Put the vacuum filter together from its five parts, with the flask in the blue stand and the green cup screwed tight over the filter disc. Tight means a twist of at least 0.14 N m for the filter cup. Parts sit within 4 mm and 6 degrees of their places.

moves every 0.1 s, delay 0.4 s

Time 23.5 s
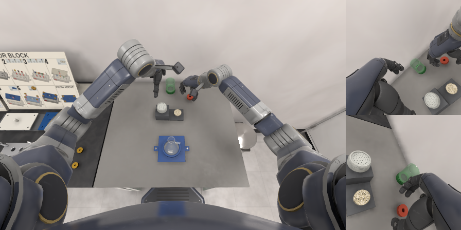C560 R522649367500600499431501572053t515512624i524580625m506581625r490540566l479539560e588607287 L487611351500600500483500401096t515512623i523394624m506394625r490460566l479461559e421601298 E500560

R501505501e499497504
hold
hold
hold
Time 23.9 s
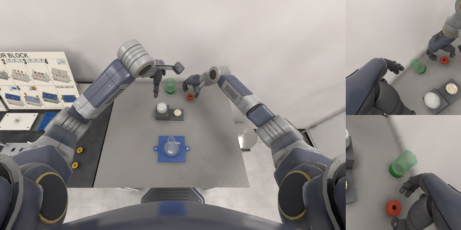C560 R526661379500600499429500570053t515512624i524580625m506581625r490540566l479539560e583605293 L487611351500600500483500401096t515512623i523394624m506394625r490460566l479461559e421601298 E500560

hold
R499506499
R499511498t500505500i500496500m500496500
R499512498i500495500m500495500
R499511498t500505500i500495500m500495500
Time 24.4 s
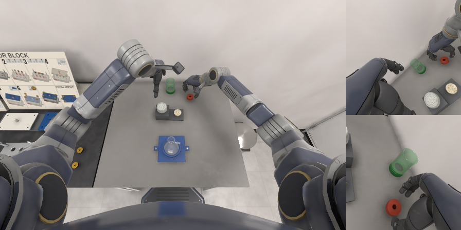C560 R526662379500600500429500570053t515512624i524580625m506581625r490540566l479539560e583604294 L487611351500600500483500401096t515512623i523394624m506394625r490460566l479461559e421601298 E500560

R500509499t500504500i500495500m500495500
R500506499t500504500i500495500m500495500
R500505499i500495500m500495500
R500503499t500503500i500495500m500495500
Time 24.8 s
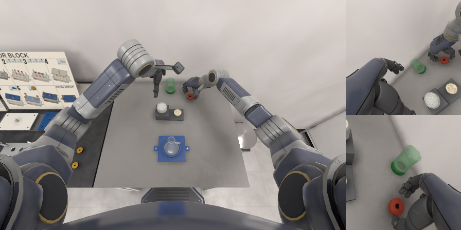C560 R526665379500600500429500570049t515515624i524578625m506579625r490540566l479539560e581605294 L487611351500600500483500401096t515512623i523394624m506394625r490460566l479461559e421601298 E500560

Rt500504500i500495500m500495500
Ri499500500m500495500
Rt500501500i499499500m500499500
Rt500506499i499497499m500498499r500501498l500501499
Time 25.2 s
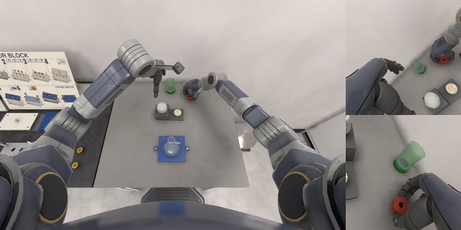C560 R526669379500600500429500570036t515520624i524571625m506571625r490540566l479539560e580606293 L487611351500600500483500401096t515512623i523394624m506394625r490460566l479461559e421601298 E500560

Rt501510498i500494499m500496498r500500497l501500497
Rt501508499i500495499m500497499l501501497
R500500498i500495499m500496499r500500497
Rt500508499i499495499r500500497l501500498
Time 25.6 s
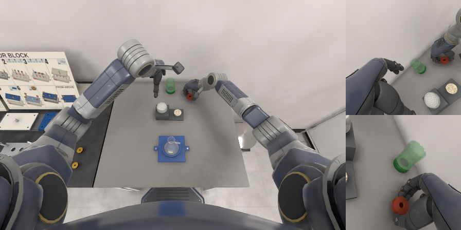C560 R526669379500600500429500570033t515521624i524570626m506568626r490540566l479539560e580606293 L487611351500600500483500401096t515512623i523394624m506394625r490460566l479461559e421601298 E500560

R500499498l500500498
Rr500500497l500500498
Rl500500498
Rt501509498m500496498r499500497l500501498
R500496498i500495499m500495498r499501497l500501498
R500489498l500501498
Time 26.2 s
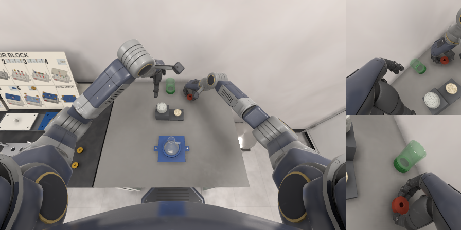C560 R526669379500600500429500570031t515523624i524568625m506568625r491540562l479539556e580606293 L487611351500600500483500401096t515512623i523394624m506394625r490460566l479461559e421601298 E500560

R498481493i499494499
R495475484t501510498r500501499l500501499
R491472473r500502499
R488472464t501511498e514504485
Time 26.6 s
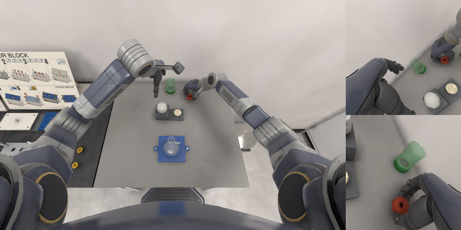C560 R526668378500600500429500570030t515523624i524568625m506567625r490540558l478541552e580606293 L487611351500600500483500401096t515512623i523394624m506394625r490460566l479461559e421601298 E500560

R486474459
R484476456
R484478455
R484480454
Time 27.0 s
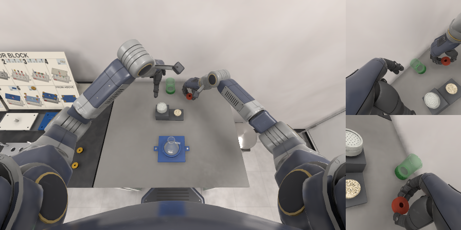C560 R523658370500600501429500570030t515523624i524568626m506567625r490542556l478542551e585607289 L487611351500600500483500401096t515512623i523394624m506394625r490460566l479461559e421601298 E500560

R483481454e501508485
R483482453e500507487
R484484452
R483485452
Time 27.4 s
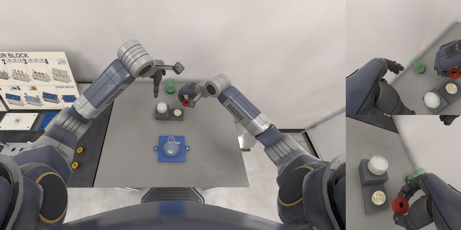C560 R517647352500600501429499571030t515523624i524568626m506567625r490543556l478542551e589612280 L487611351500600500483500401096t515512623i523394624m506394625r490460566l479461559e421601298 E500560

R483486452
R483488452e492508491
R484490455e492507493
R486493460e491506493
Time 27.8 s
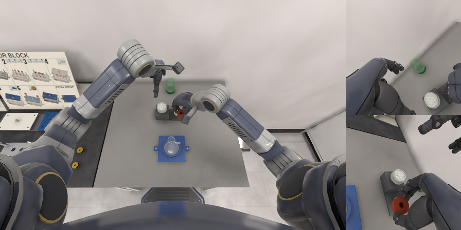C560 R509640331500600501429499571030t515523624i524568626m506567625r490543556l478542551e588616272 L487611351500600500483500401096t515512623i523394624m506394625r490460566l479461559e421601298 E500560

R489498468
R493503478
R496504488
R498502495
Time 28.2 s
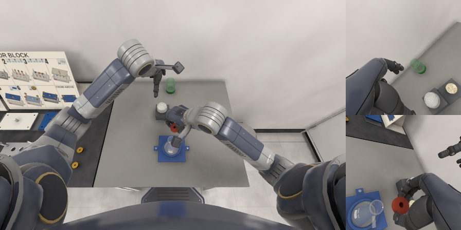C560 R503635314500600501429499571030t515523624i524568626m506567625r490543556l478542551e585620267 L487611351500600500483500401096t515512623i523394624m506394625r490460566l479461559e421601299 E500560

hold
hold
hold
R500504499
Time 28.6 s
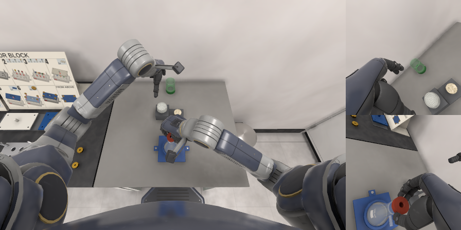C560 R499635304500600500429500570030t515523624i524568626m506567625r490543556l478542551e583622264 L487611352500600500483500401096t515512623i523394624m506394625r490460566l479461559e421601299 E500560

R500508500
R500509500
R500509500
R500508499
